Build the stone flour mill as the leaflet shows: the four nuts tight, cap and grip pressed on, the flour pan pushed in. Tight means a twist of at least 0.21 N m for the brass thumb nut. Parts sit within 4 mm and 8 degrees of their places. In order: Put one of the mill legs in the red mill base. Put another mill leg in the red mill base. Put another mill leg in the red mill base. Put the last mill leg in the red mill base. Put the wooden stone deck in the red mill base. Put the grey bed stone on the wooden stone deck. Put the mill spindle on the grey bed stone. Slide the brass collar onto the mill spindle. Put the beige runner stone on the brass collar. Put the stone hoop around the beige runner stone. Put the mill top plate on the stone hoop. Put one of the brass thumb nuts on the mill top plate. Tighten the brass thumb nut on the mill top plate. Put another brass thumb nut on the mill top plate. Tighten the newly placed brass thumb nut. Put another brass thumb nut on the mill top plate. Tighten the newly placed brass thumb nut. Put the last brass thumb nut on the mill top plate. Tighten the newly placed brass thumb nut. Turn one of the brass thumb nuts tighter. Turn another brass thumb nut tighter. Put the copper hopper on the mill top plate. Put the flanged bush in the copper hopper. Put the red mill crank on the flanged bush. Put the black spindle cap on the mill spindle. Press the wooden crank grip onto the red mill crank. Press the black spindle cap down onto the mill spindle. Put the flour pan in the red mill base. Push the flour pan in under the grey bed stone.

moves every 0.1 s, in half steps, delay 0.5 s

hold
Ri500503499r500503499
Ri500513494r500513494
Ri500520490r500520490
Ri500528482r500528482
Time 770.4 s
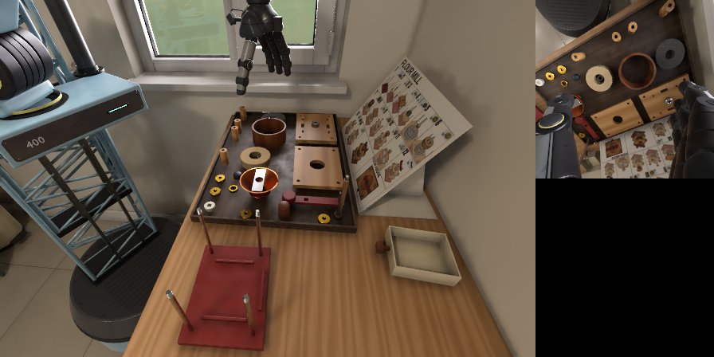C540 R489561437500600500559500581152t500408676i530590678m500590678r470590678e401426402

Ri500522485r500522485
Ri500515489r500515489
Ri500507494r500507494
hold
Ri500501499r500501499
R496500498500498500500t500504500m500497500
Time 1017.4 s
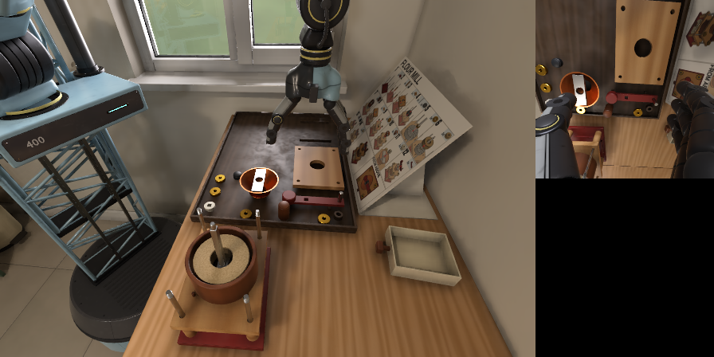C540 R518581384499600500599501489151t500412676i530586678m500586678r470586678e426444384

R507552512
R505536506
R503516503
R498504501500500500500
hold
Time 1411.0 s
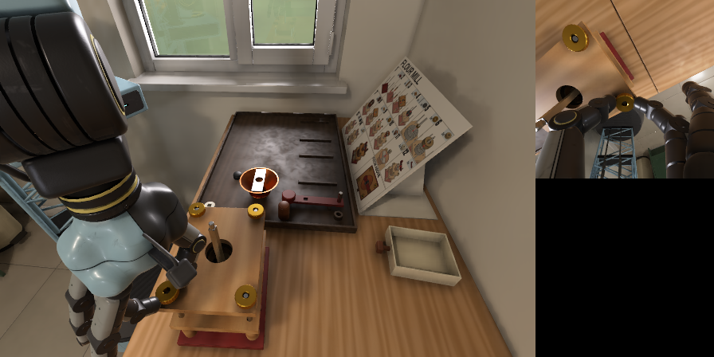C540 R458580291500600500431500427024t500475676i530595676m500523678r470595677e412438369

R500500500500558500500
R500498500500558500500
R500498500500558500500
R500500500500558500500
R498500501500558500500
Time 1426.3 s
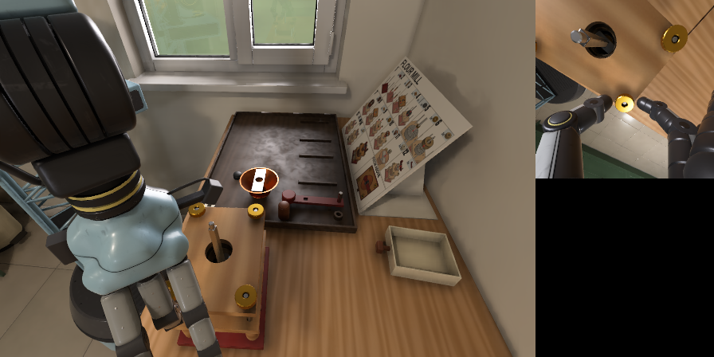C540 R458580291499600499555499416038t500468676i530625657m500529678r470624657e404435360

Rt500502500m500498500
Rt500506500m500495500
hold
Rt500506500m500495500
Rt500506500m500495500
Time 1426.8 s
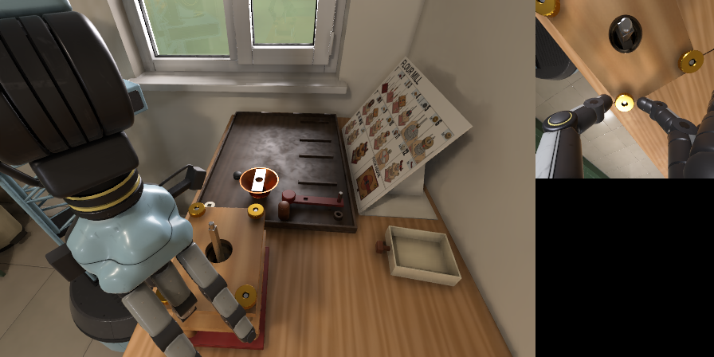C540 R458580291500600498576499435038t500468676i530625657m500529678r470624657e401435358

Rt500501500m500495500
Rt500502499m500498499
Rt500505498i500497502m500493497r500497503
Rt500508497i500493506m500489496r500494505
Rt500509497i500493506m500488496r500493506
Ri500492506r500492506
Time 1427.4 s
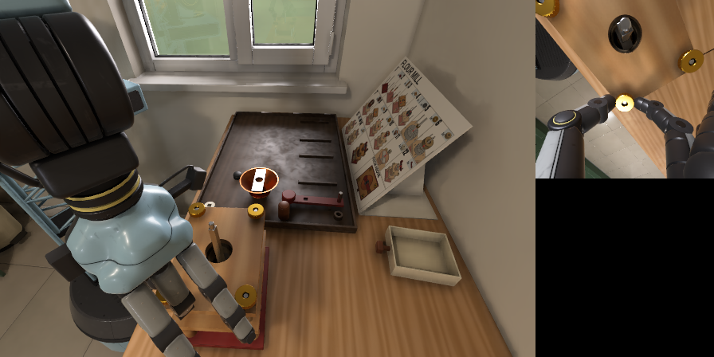C540 R458580291500600499576499434026t500474677i530625657m500524679r470624657e401435358

Ri500492506r500492506
Ri500492506r500492506
Ri500492505r500492505
Ri500492505r500492505
Ri500492505r500492505
R500500500500508500500i500492505r500492505
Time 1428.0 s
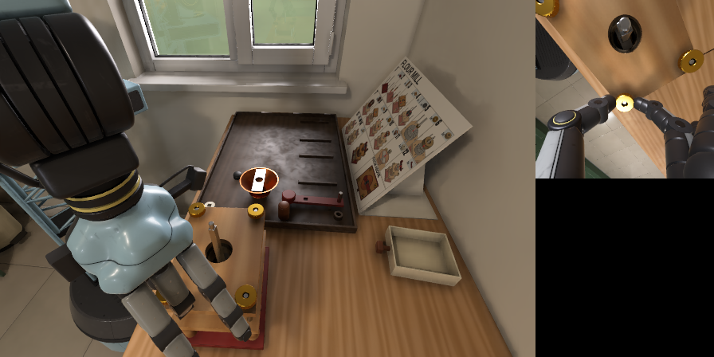C540 R458580291500600499576499434024t500475676i530616664m500523678r470616663e401435358

R500500500500526500500i500492504r500492504
R500498500500542500500i500495502r500492504
R500498500500552500500
R500500500500558500500i500496501r500496502
R500500500500560500500
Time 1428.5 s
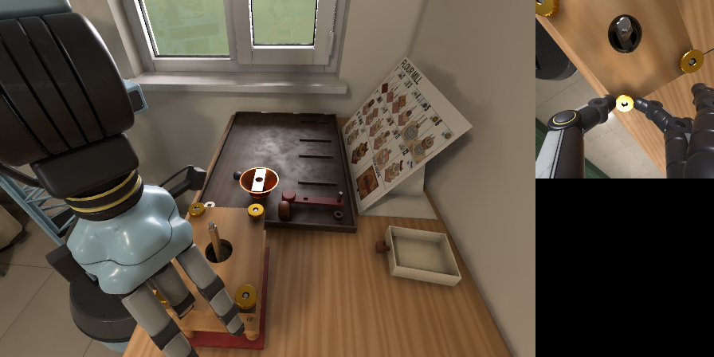C540 R458580291500600499575499434024t500475676i530605672m500523678r470605671e401435358

R500500500500558500500
R500498500499558498500
R500498500499558498500
R500498500499558498500
R500500500500558500500
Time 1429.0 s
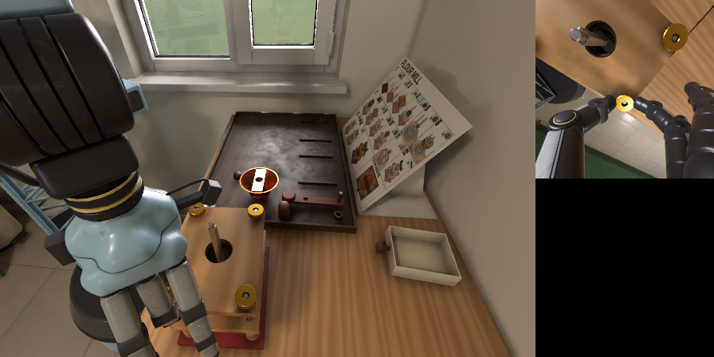C540 R458580291499600499542499409024t500475676i530596675m500523678r470596676e404436361

R500500500500558500500
R500498500502558499500
R500498500499558498500
R500500500499558498500
R500500500500558500500
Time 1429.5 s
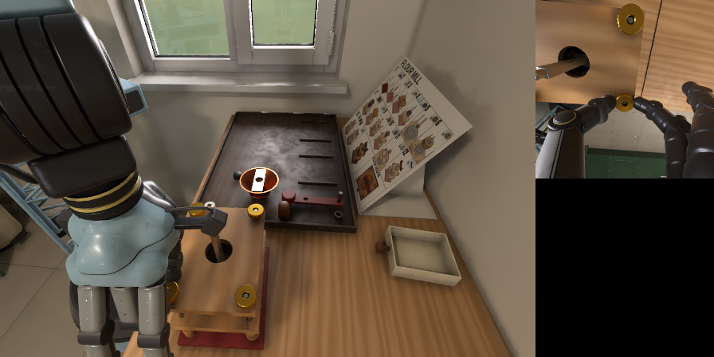C540 R458580291500600499491499400024t500475676i530594676m500522678r470595676e408436365

R500500500500558500500
R500498500500558500500
R500498500500558500500
R500498500500558500500
R500498500499558498500
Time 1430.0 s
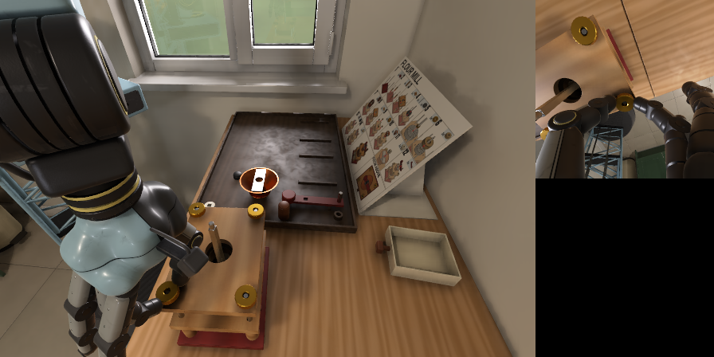C540 R458580291500600499442499419024t500475676i530594676m500523678r470595676e413438369

R500498500499558498500
R500498500500558500500
R500500500500558500500
R500500500500558500500
R500498500499558498500
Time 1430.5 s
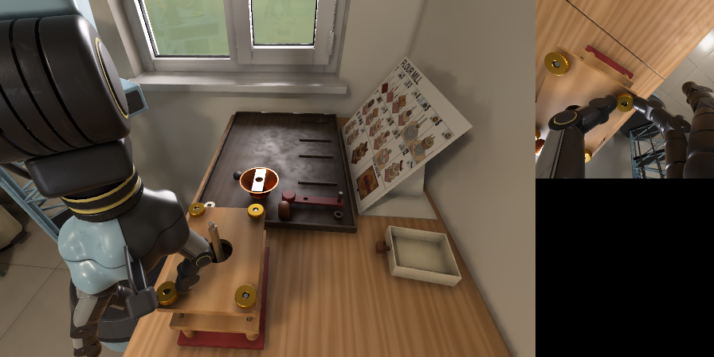C540 R458580290500600499409499459021t500477675i530594676m500521677r470595676e418440374

R500498500499558498500
R500498500499558498500
R500500500500558500500
R500500500500558500500
R500498500500558500500
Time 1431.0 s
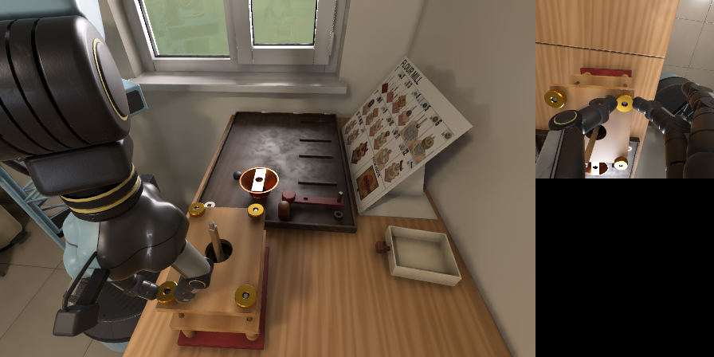C540 R458580290500600499401500511021t500477675i530594676m500521677r470595676e423443378

R500498500500558500500
R500498500499558498500
R500500500499558498500
R500500500500556500500
R500498500500552500500
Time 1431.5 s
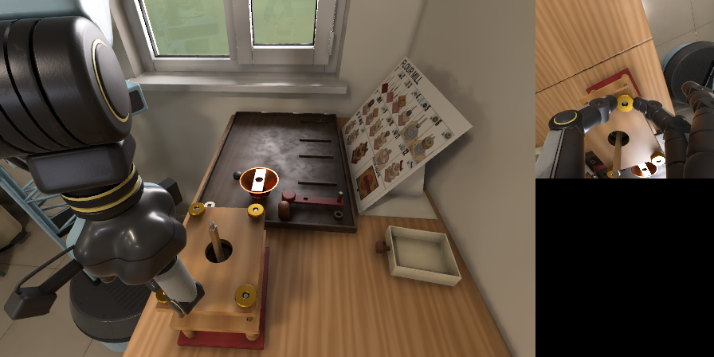C540 R458580290500600499419501559021t500477675i530594676m500521677r470595676e428447383

R500498500500538500500
R500498500499520498500
hold
hold
hold
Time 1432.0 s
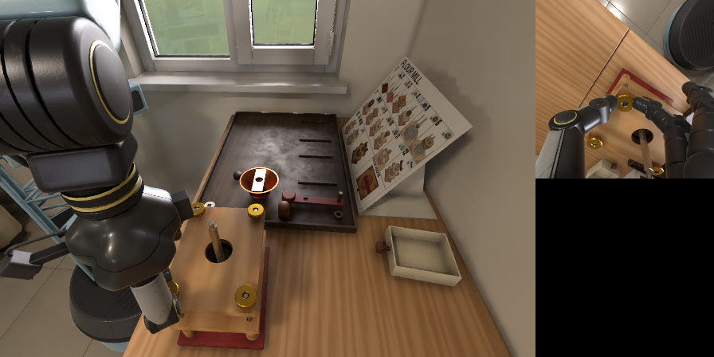C540 R458580290500600499459501591021t500477675i530594676m500521677r470595676e434451388

R500500500503500500500t500504499m500494498e506506498
R500500500504496499500t500501500m500499500e513514500
R500500500504478499500t500499500m500501500e511512501
R500500500502458499500
R500500500500432500500t500499500m500501500
R500500500500412500500t500499500m500501500
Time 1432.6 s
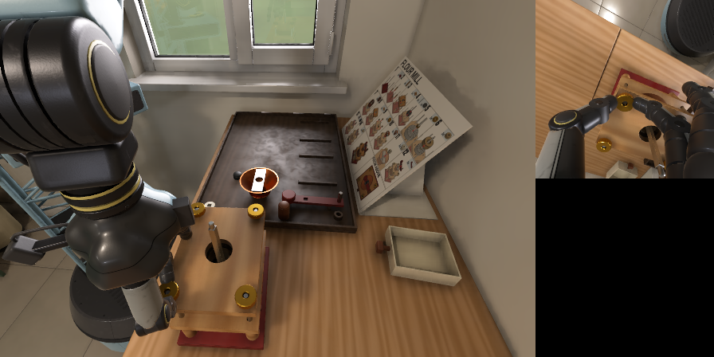C540 R458580290500600498472502596021t500477675i530594676m500521677r470595676e436453390

R500498500500402500500t500495500i500502499m500504500r500502499
R500498500500402500500t500495500i500516492m500504500r500515492
R500498500500402500500i500520489r500517491
R500500500500402500500r500516490
R500500500500402500500i500516489m500501500r500516489
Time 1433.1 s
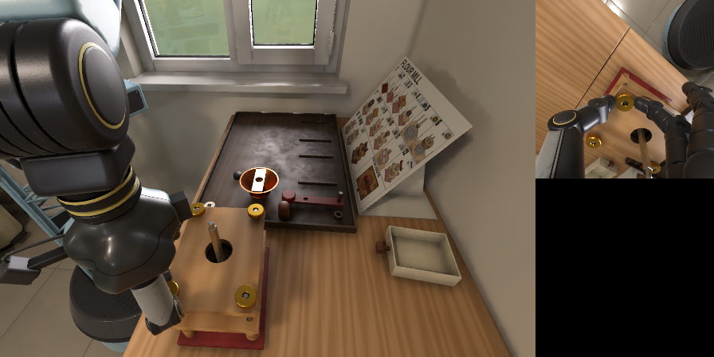C540 R458580290500600501446500584026t500475676i530594676m500524678r470595676e436453388

R498498501500400500500i500511492r500513490
R498498501500398500500i500509493r500510492
R500498500502396499500e466480474
R500500500502396499500r500504496
R500500500500398500500i500501499
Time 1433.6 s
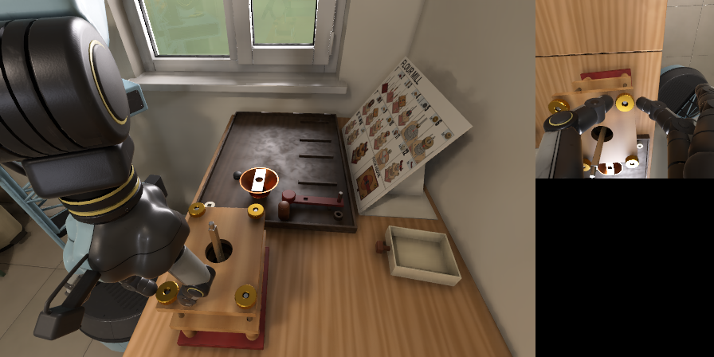C540 R458580290500600501401499512035t500470676i530612667m500528678r470610668e426445380

R499500498499398498500i500501499
R499498498500398500500r500505496
R500498500502398499500
R501500502502398499500r500503497
R498502501500400500500
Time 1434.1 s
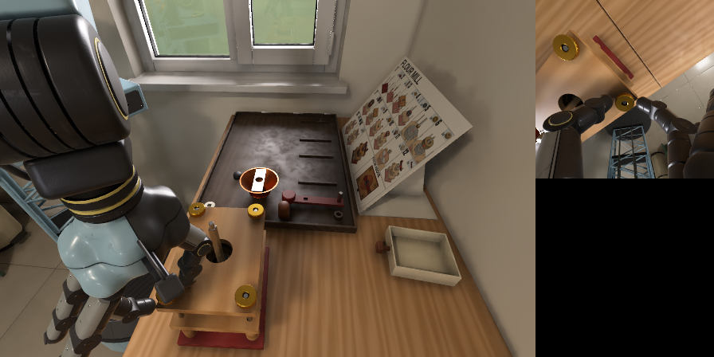C540 R458580291499600500431500428036t500469676i530624658m500529678r470622660e417440372

R498500501500402500500
R500500500500414500500
R500500500500432500500
R500500500500458500500
R501500502502482499500
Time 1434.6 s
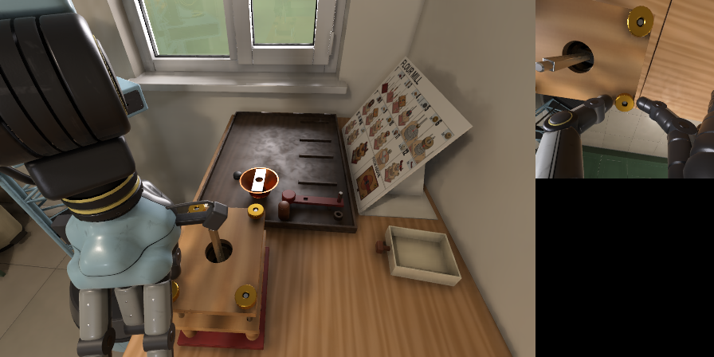C540 R458580291500600500516500401036t500469676i530625657m500529678r470625656e408437364

hold
hold
Rt500501500m500499500
Rt500504500m500496500
Rt500505500m500495500
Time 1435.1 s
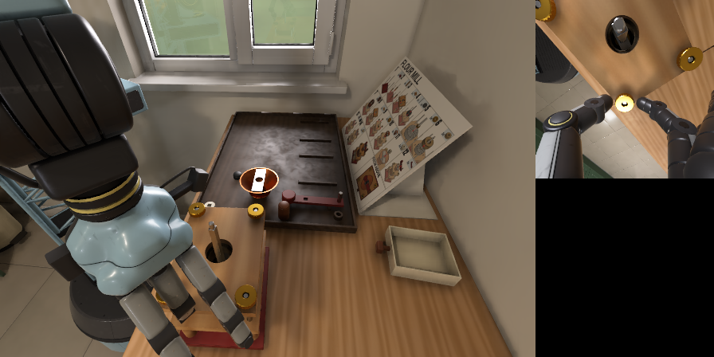C540 R458580291500600499574500433036t500469676i530625657m500529678r470625656e402435359

Rt500505500m500495500
Rt500505500m500495500
Rt500501500m500495500
Rt500502499m500497499r500499501
Rt500506498i500496503m500492497r500496504
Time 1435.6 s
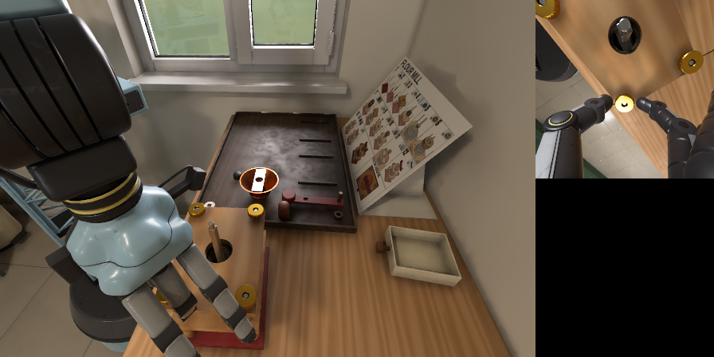C540 R458580291500600500575500434034t500470676i530625657m500528678r470625656e402435358

Rt500508498i500493506m500488496r500493506
Rt500508498i500493506m500488496r500493506
Ri500492506r500492506
Rt500507498i500492506r500492506
Ri500492506m500490497r500492506
Ri500492505r500492505
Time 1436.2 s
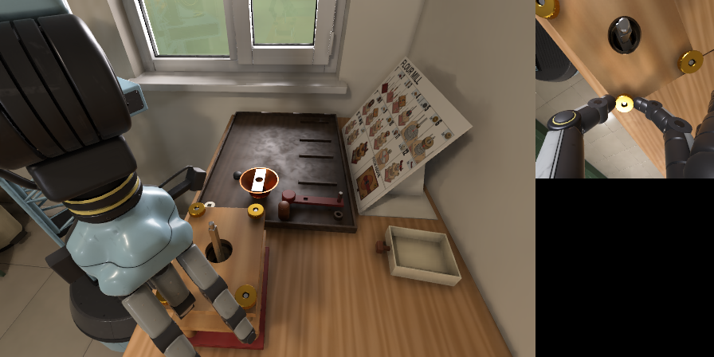C540 R458580291500600500575500434024t500475676i530624658m500522678r470624657e402435358

Ri500492505r500492505
Ri500492505r500492505
Ri500492505r500492505
hold
R500498500500512500500
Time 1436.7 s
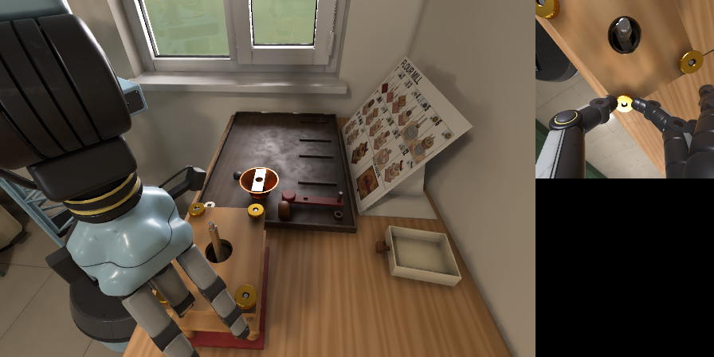C540 R458580291500600500575500434018t500478675i530612667m500519677r470613667e402435358

R500498500500530500500
R500500500500546500500
R500500500500554500500
R500500500501558502500
R500500500501558502500
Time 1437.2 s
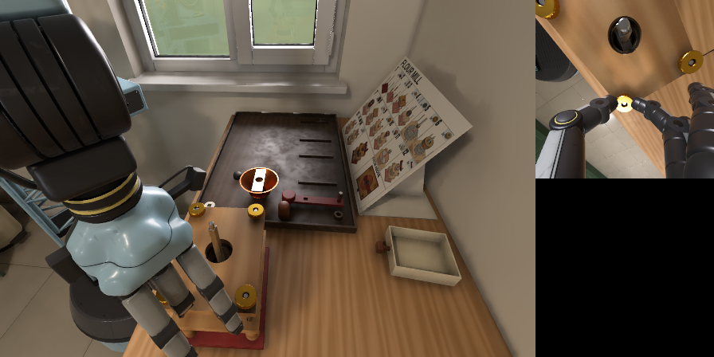C540 R458580291500600500575500434018t500478675i530601674m500519677r470601674e402435358

R500500500500558500500
R498498501500558500500
R498498501500558500500
R500500500500558500500
R500500500500558500500
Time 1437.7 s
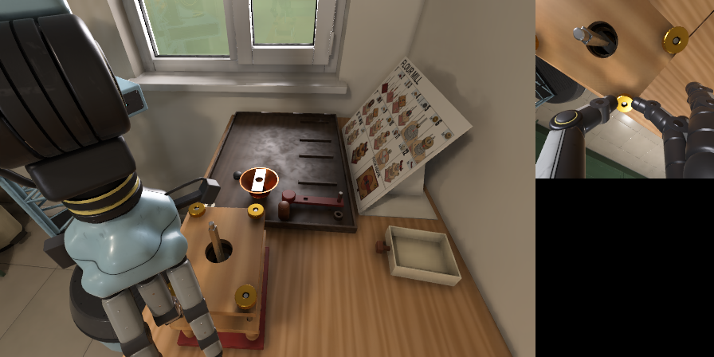C540 R458580291500600500545500410018t500478675i530599675m500519677r470600675e405436361

R500500500500558500500
R498500501501558502500
R498498501500558500500
R500500500500558500500
R498498501500558500500
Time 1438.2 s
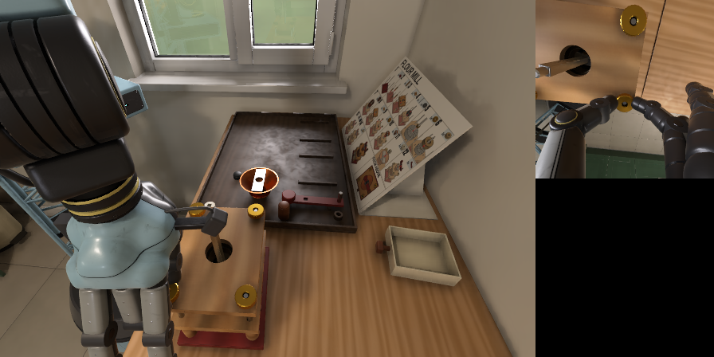C540 R458580291500600500494500400018t500478675i530599675m500519678r470600675e410437365

R501500502500558500500
R500500500500558500500
R500500500500558500500
R500500500500558500500
R501498502500556500500
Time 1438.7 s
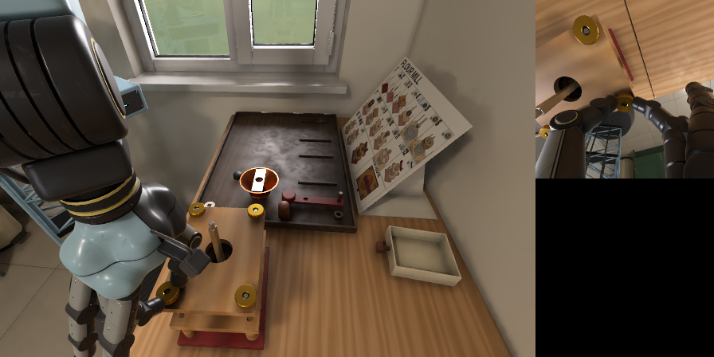C540 R458580290500600500444500417018t500478675i530599675m500519678r470600675e414439370

R501498502502558499500
R500500500502558499500
R500500500501558502500
R501500502501558502500
R501500502500558500500
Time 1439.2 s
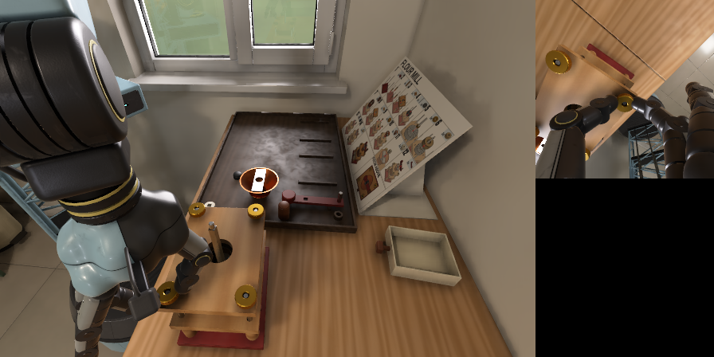C540 R458580290500600500410500456018t500478675i530599675m500520678r470600675e419441374

R500500500500558500500
R500500500500558500500
R500500500500558500500
R500500500500558500500
R501500502500558500500
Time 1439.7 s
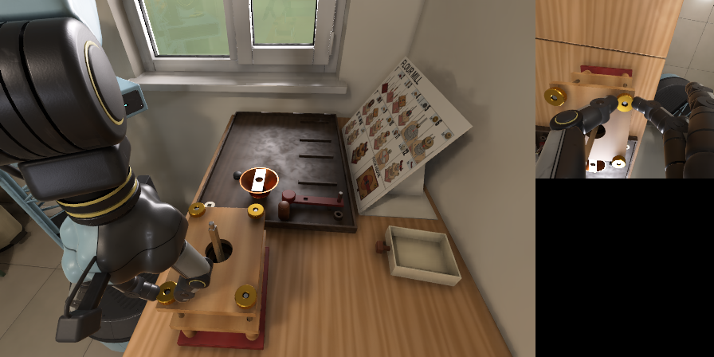C540 R458580290500600501400500507019t500478675i530599675m500520678r470600675e424444378

R500500500500558500500
R500500500500558500500
R500500500500558500500
R500498500500554500500
R500500500500550500500
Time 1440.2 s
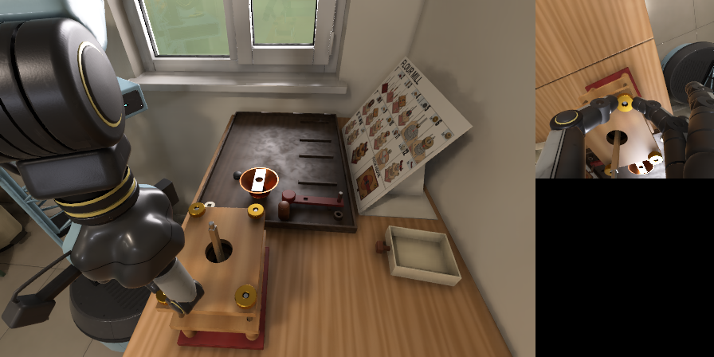C540 R458580290501600501417500556019t500478675i530599675m500520678r470600675e430448383

R500500500500536500500
hold
hold
hold
R502500499500500503500t500503499m500495498e509510505
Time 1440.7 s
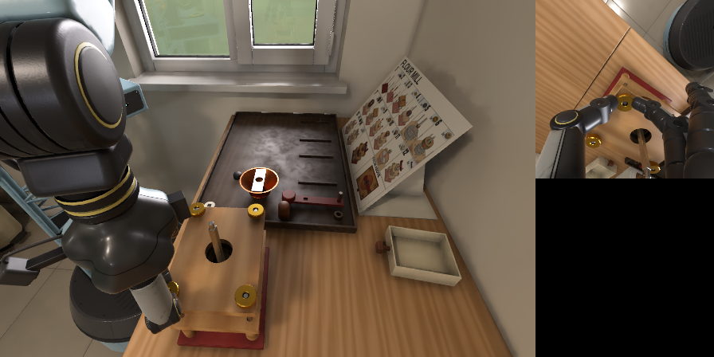C540 R458580290501600500456500590019t500478675i530599675m500520678r470600675e435452387

R502500499500496503500t500499500m500500501e517518512
R503500500500480503500m500501500e516516513
R501498502500458500500t500499500e501500502
R498500501500432500500t500498500i500502499m500501499r500502499
R497500500500412500500t500498500m500502500
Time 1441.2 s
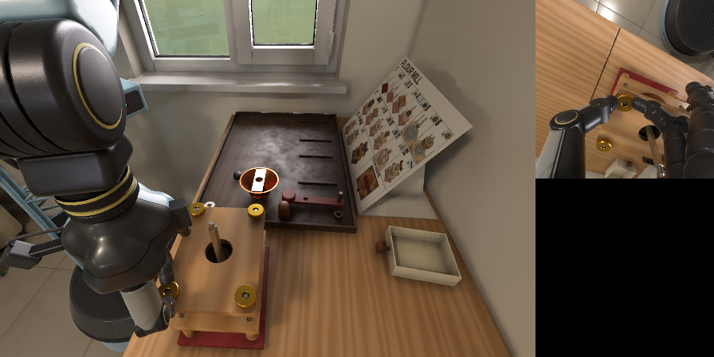C540 R458580290501600500471500596019t500478675i530599675m500520678r470600675e436453389

R497500500500408500500t500494500i500506497m500506500r500506497e455460464
R499500498500410500500t500492500i500513492m500507500r500513492e454462463
R499498498500410500500t500494500i500513492m500505500r500517488
R500498500500404500500t500497500i500510493
R501498502500400500500i500508494r500511491
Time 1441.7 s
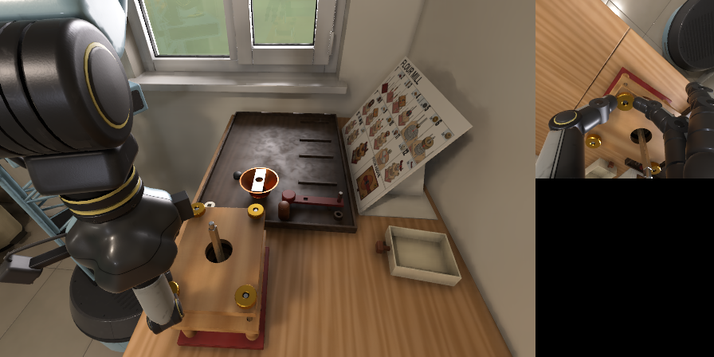C540 R458580290500600500446500584023t500476676i530599675m500522678r470600675e437454389

R500498500500398500500i500506495r500508493
R500498500502398499500
R500498500502398499500i500505496
R500498500500398500500i500505496
R500498500500396500500i500505496
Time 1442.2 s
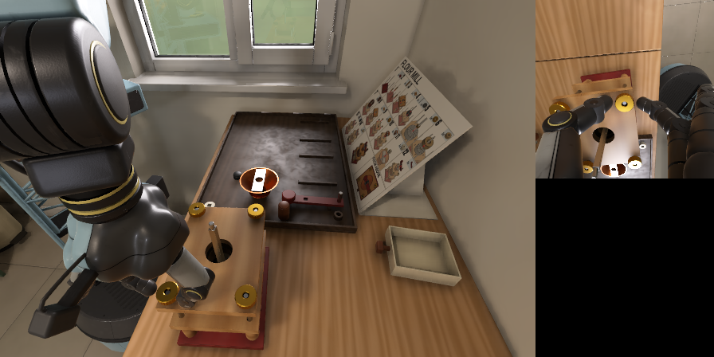C540 R458580290500600500401500516037t500469676i530614666m500529678r470616664e427445381

R500500500500396500500i500505495
R499502498502398499500i500504496
R500502500502400499500
R500500500500402500500i500505496
R500500500500402500500
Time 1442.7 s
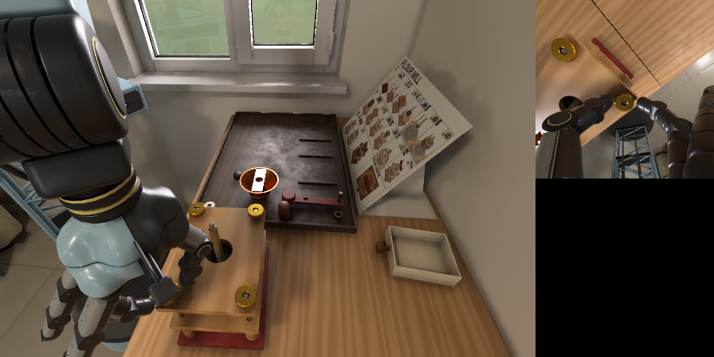C540 R458580290500600500428500431037t500469676i530619662m500529678r470624657e417440372

R500500500500400500500e474494475
R499500498500406500500i500501499e477496478
R498500501500426500500
R498500501502452499500
R498500501502478499500
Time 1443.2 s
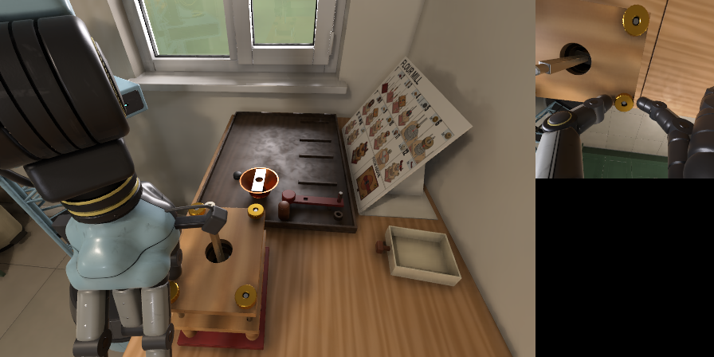C540 R458580290500600500511500401037t500469676i530621660m500529678r470624657e408437364

R499500498
hold
hold
Rt500503500m500497500
Rt500505500m500495500
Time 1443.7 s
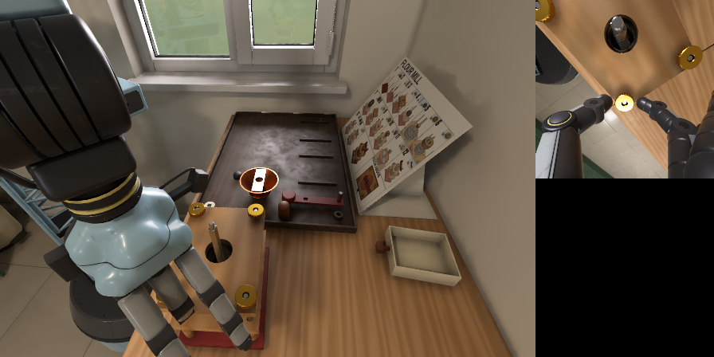C540 R458580291500600500574500433037t500469676i530625657m500529678r470624657e402435359

Rm500495500
Rt500505500m500495500
Rt500505500m500495500
Rt500499500m500495500
Rt500502499i500499501m500496498
Rt500506498i500496504m500491497r500495504
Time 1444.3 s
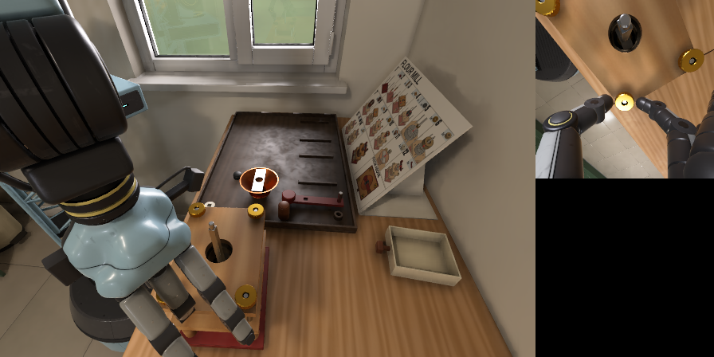C540 R458580291500600500576500435033t500471676i530625657m500527678r470624657e402435358

Rt500509498i500493506m500488496r500493506
Ri500492507r500492506
Ri500490508r500492506
Ri500492506m500489496r500492506
Rr500492505
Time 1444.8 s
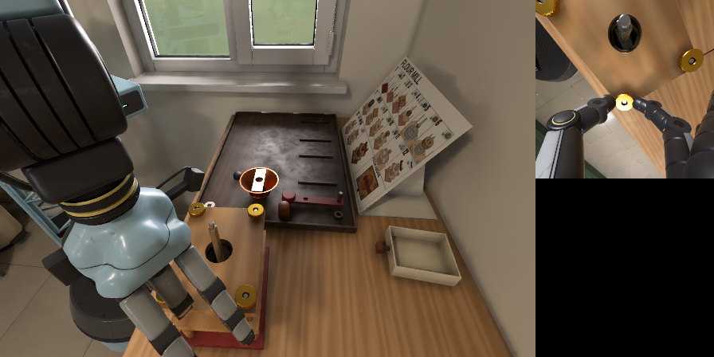C540 R458580290500600500576500434023t500474675i530625657m500521678r470624657e402435358

Ri500496503r500492505
Ri500497502r500492505
R500498500500508500500r500492505
R500498500500526500500r500492505
R500500500500542500500r500491504
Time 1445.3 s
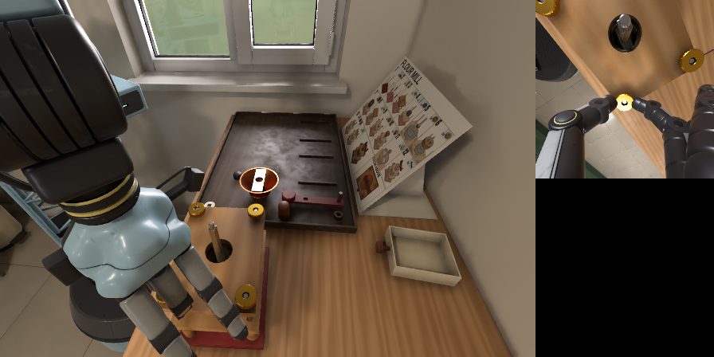C540 R458580291500600500576500434020t500476676i530612668m500520678r470613666e402435358

R500500500500552500500
R500500500500558500500
R500498500501560502500t500507498m500489497r500498501
R501498502501558502500
R501500502500558500500m500490497
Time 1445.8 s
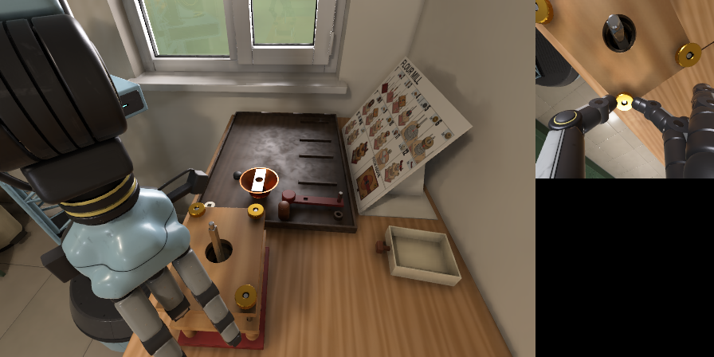C540 R458580291500600500567500426020t500476676i530608670m500520678r470601674e403436359

R501500502500558500500
R500500500500558500500
R500500500500558500500
R501498502500558500500
R500500500500558500500
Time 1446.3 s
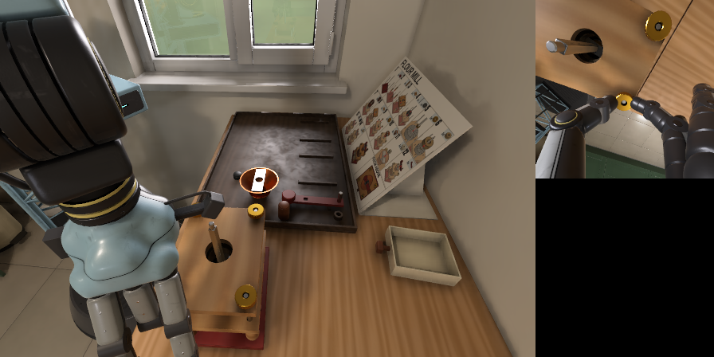C540 R458580290500600501522501402018t500477676i530608670m500518677r470595676e407437363

R502500499500558500500
R500500500500558500500
R502500499500558500500
R502500499500558500500
R500500500500558500500
